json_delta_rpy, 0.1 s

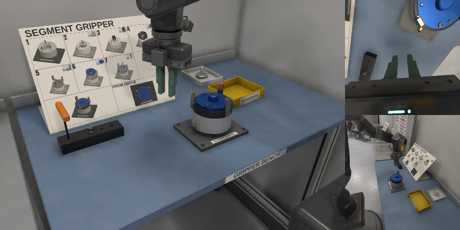R 506 237 151, 1 0 -100, -89 -46 0, 19. Base. Camera -38 579 459, 72 -48 -51, -55 -84 1

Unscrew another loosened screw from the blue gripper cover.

{"arm": {"position": {"x": -7.7, "y": -14.9, "z": 2.2}, "rotation": {"roll": 0.0, "pitch": -0.1, "yaw": -11.1}}}
